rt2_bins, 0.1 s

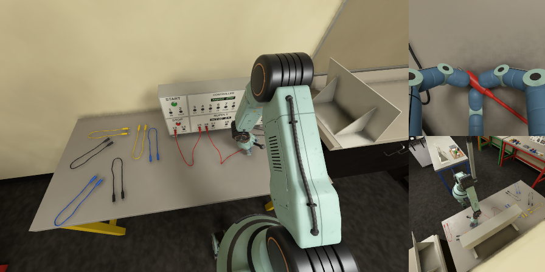R 464 -129 3, 14 -45 -88, -24 85 -47, 14, tips 0 -18 130, 11 4 132, -13 6 131. Base. Head -9 54. Camera 39 199 762, 58 -9 -81, -15 -99 0

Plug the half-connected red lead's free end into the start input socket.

0 128 128 130 128 128 128 255 128 128 128 128 128 128 128 128 128 128 128 128 128 128
